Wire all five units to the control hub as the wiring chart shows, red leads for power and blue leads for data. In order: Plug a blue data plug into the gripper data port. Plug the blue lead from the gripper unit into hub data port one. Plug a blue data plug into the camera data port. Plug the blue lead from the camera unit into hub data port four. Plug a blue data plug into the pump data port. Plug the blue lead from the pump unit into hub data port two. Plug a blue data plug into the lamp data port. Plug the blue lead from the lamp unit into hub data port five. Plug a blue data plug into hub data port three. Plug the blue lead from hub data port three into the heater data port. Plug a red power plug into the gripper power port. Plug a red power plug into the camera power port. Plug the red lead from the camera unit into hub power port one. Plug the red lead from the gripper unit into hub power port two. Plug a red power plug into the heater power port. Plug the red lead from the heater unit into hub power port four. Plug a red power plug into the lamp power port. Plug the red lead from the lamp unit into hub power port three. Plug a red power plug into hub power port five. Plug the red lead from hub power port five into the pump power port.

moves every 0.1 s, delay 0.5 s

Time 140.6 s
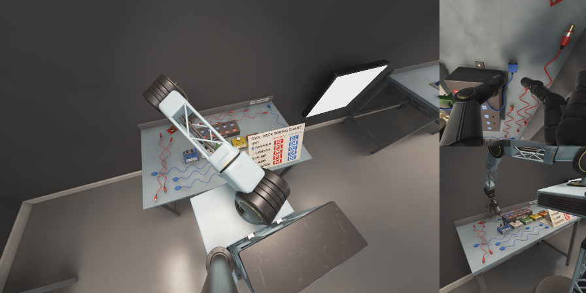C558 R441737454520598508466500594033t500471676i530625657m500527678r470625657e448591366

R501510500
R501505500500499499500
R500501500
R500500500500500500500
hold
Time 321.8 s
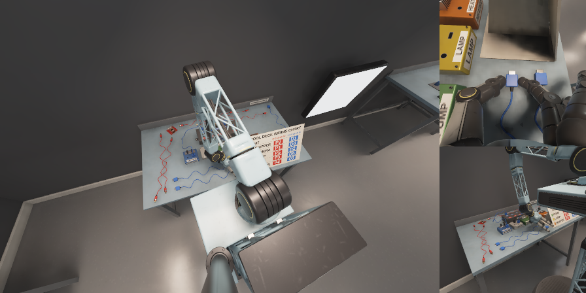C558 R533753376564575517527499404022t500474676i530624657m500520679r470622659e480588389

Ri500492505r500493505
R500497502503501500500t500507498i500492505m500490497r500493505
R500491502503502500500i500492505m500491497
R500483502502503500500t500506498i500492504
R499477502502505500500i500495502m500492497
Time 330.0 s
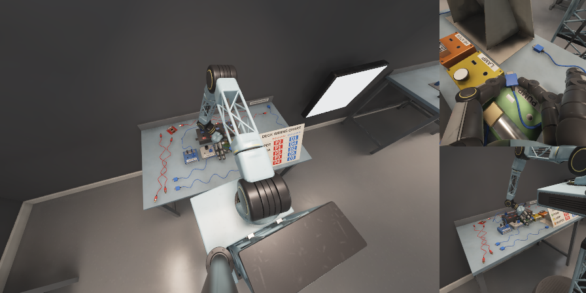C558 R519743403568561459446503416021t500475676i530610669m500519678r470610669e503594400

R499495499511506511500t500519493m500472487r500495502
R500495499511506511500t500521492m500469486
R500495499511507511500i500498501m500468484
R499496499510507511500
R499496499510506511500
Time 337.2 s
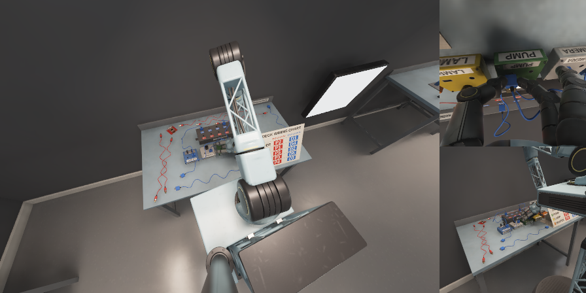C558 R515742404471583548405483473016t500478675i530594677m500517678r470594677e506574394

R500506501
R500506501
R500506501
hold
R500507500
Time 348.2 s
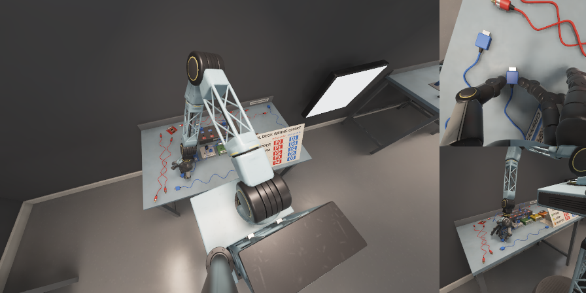C558 R434752352472594481443500582022t500475676i530610668m500520678r470609669e486579389

R501487521500489500500i500501499r500501500
R501493526499487499500
R500496529499487499500
R500497529499487500500t500505499i500498501m500494499r500497502
R502499528500487500500i500495503m500493498
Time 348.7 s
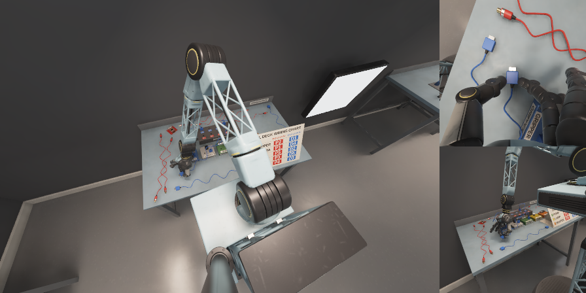C558 R434743353473594480439499579022t500475676i530609669m500520678r470610668e487569385

R502502526500488499500t500506498i500493504m500492497r500496503
R501504521500489499500i500493504m500491497r500494503
R500505515500492500500t500506498i500493504r500494503
R501503510500495500500i500493504
Rt500505499m500493498r500494503
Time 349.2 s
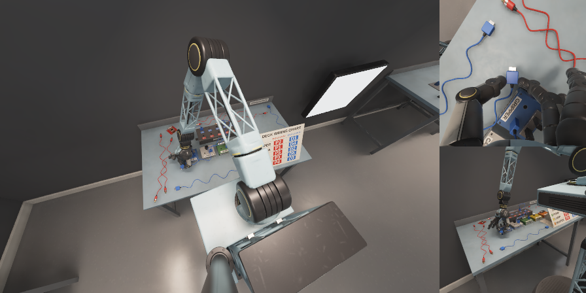C558 R434739364478594474424500565022t500475676i530610668m500520678r470611668e491566384

Rt500503499i500500501m500496499r500498501
Ri500506497r500503499
R500500500i500509495r500507496
Ri500508495r500507496
hold
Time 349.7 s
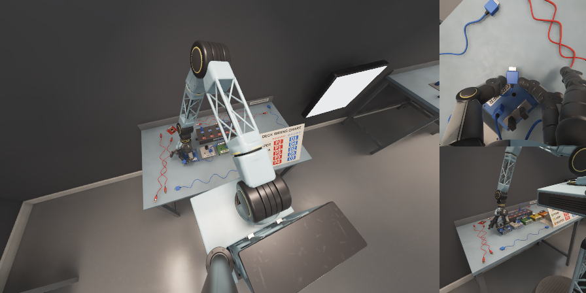C558 R435741376484594470413501549021t500476676i530600674m500520678r470602673e491569386

Ri500504497r500504497
hold
hold
R500501500
R501502500
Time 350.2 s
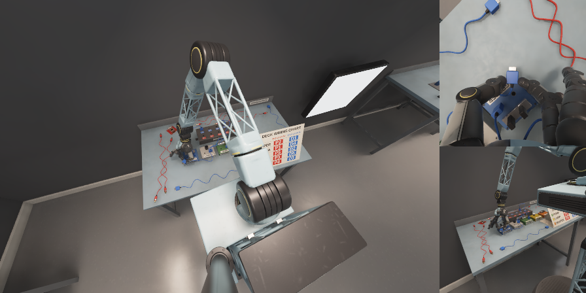C558 R435741376485594470413501549022t500476676i530606671m500520678r470606671e491569386

R501502500
R501502501
R500502501
R500502500
hold
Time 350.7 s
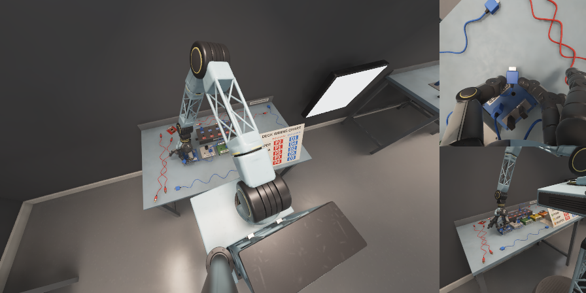C558 R435741376485594470413501549022t500476676i530609668m500520678r470610668e491570387

R500501500
R500502500
R500503500
hold
R500501500
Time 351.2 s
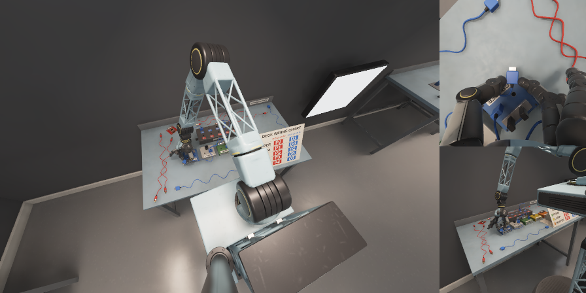C558 R435742376485594470413501549022t500476676i530609668m500520678r470610668e491571387

R500500500
hold
hold
hold
hold
hold
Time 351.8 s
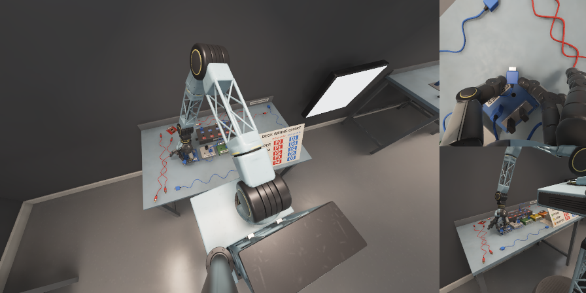C558 R435743376485594470413501549022t500476676i530609668m500520678r470610668e490572387

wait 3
R501502500494500504500t500502499m500498499
R502503501488500507500t500501500m500499500
R504504504485501509500t500499500m500501500
R502505503485502509500t500498500
R501505501485502509500
R501504501484501509500
R502503502484501509500
R502502502484502509500
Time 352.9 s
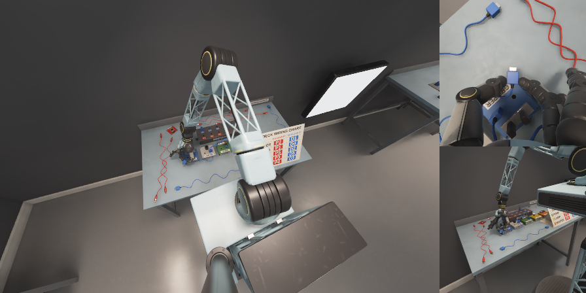C558 R435743376480591463413501548022t500476675i530609668m500521678r470610668e499577393

R501502501485502509500
R501502501486501509500t500501500
R501502501490501506500
hold
hold
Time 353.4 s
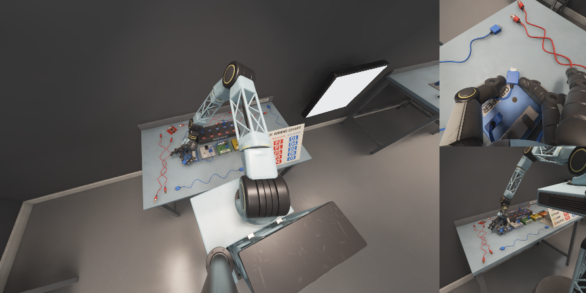C558 R436745376466571439413501550025t500474676i530609668m500522678r470610668e521598404

hold
hold
hold
Rt500501500
Rm500499499
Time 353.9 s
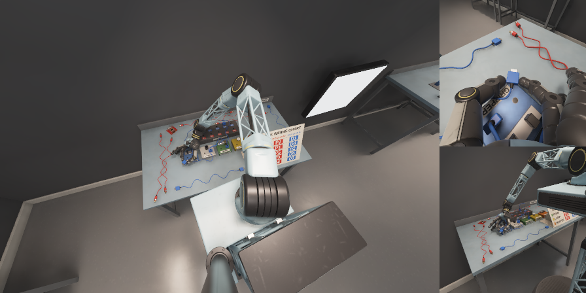C558 R436745377458557429414501551025t500474676i530609668m500522678r470610668e532614407

hold
hold
hold
hold
Ri500506496r500506496
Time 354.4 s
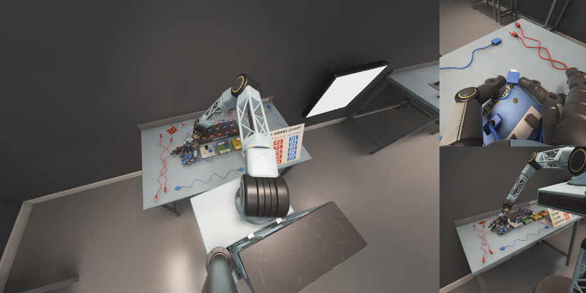C558 R436745377458556429414501551025t500474676i530609668m500522678r470610668e533614407

Rt500503499i500513491m500496499r500513491
Ri500507495r500507495
Ri500499501r500499501
Ri500494505m500496499
Ri500494505r500494505
Ri500495503r500495503
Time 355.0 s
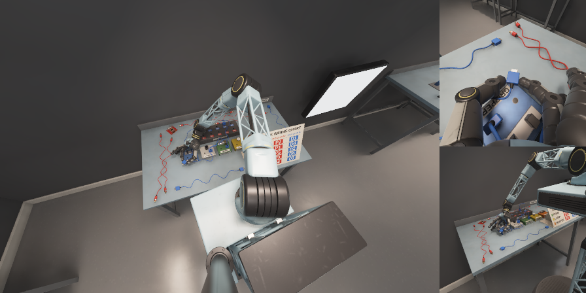C558 R436745377458556429414501551025t500474676i530612666m500522678r470612666e532614407

Ri500499501r500497502
Ri500499500
Ri500498501r500499501
Ri500500499
R500496500500501499500i500499501
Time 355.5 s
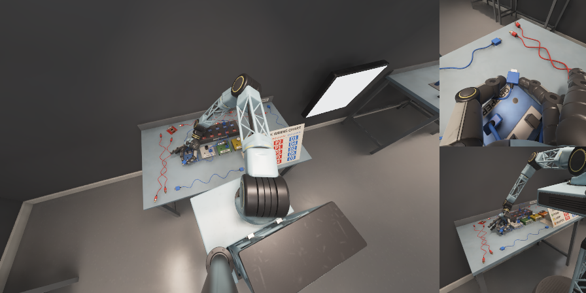C558 R436745377458556429414501551023t500475676i530614666m500521678r470615665e533614407

R500490500499502496500
R499481501498503493500
R499473502498504490500t500503499m500496499
R500468504497506488500t500504499m500495498
R500466505497507487500t500505499i500498501m500493498r500498501
R502469508497507486500i500497502r500496502
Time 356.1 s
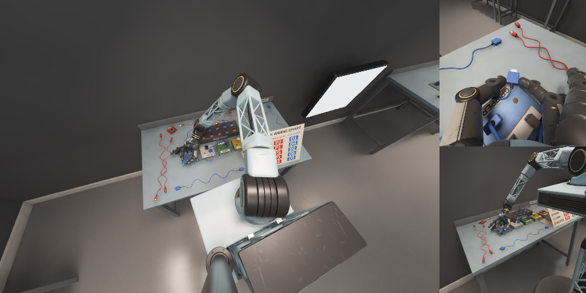C558 R436745377458556429414501552023t500475676i530611667m500521678r470611668e533614407

R505473511497507486500t500506498i500495503m500492497r500495503
R506477514497508487500i500494504m500490497r500493504
R507479517498509487500r500492504
R508480518498508487500i500496502
R508481518498508486500i500498501r500495503
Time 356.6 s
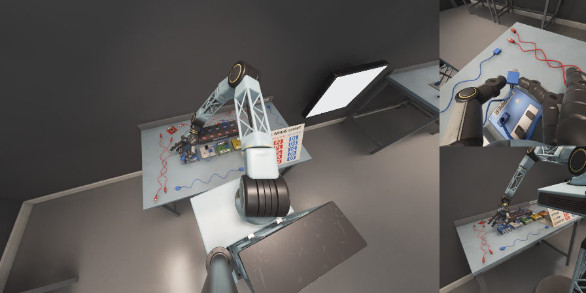C558 R436733378461560430421517558023t500475675i530610669m500521678r470610668e527596404

R508481518498508486500r500495502
R508481518498508486500i500498501
R508481518498508487500
R507481517498508487500
R507481517498508486500
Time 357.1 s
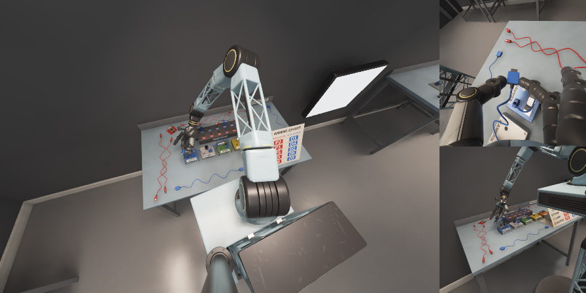C558 R439719386467567433440539569022t500476675i530603673m500521678r470600674e521579398

R507481518498508486500i500498501
R507482518498508486500
R508483518499509487500
R509486518499509487500
R510490518499509487500
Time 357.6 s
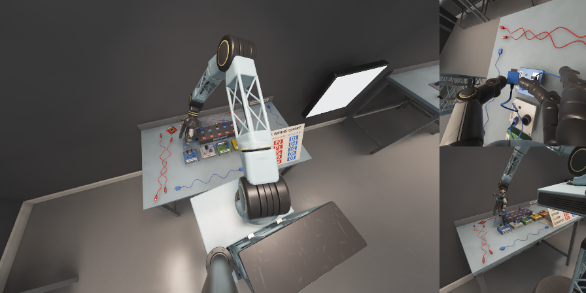C558 R443709395474571435461553575022t500476675i530600674m500521678r470595676e514568392

R510496520500509487500
R512501522501510487500
R513505521501510488500
R513506521502510488500
R513507521502510488500
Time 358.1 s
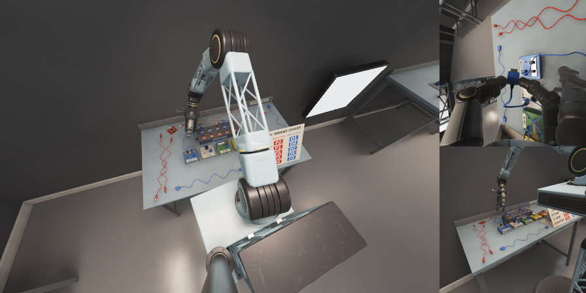C558 R448699406482575437491563577022t500476675i530598675m500521678r470595676e508561388

R513507521502510488500
R513507522502510488500
R513506522502510488500
R512506521502511488500
R513506521503511488500
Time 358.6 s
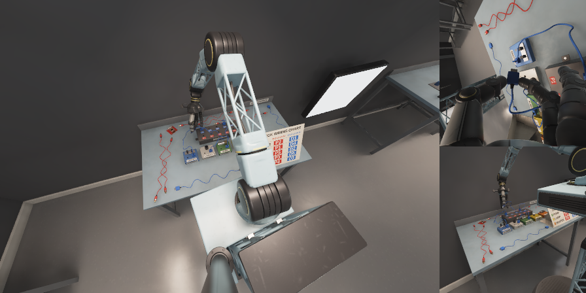C558 R455700417488579440520561577022t500476675i530598675m500521678r470595676e502563387

R513506522503510487500
R513506522502510487500
R512508521502510488500
R513507522502510488500
R513508521502510488500
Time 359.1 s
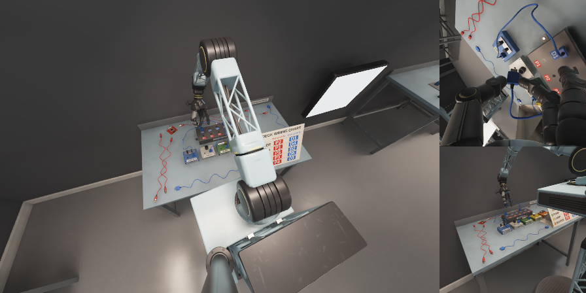C558 R462703429495583444548551571022t500476675i530598675m500521678r470595676e498568388

R511509520502511488500
R509513517503511488500
R508517514504511489500
R506522510504510489500
R504525508505510489500
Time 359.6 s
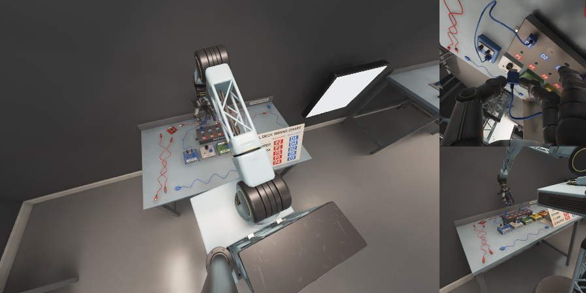C558 R469707440503585447571535561022t500476675i530598675m500521678r470595676e492576390

R502526507505511489500
R502524505505510490500
R502521504504508492500
R501516504503506494500
R501510503502504496500t500505499i500499500m500492498
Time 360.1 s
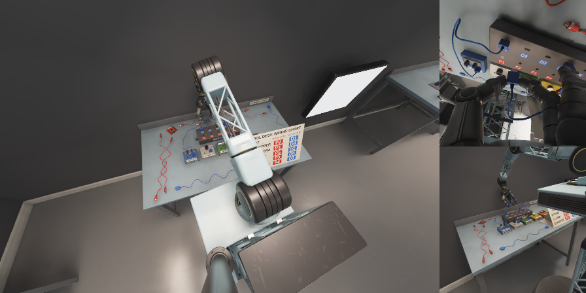C558 R474714448510586449586518547022t500476675i530598675m500521678r470595676e488587393

R500504501502502498500t500504499m500493498
Rt500502500i500501499m500496499r500505498
Ri500506496r500509496
Ri500509495r500511495
Rt500503499i500509495r500509495
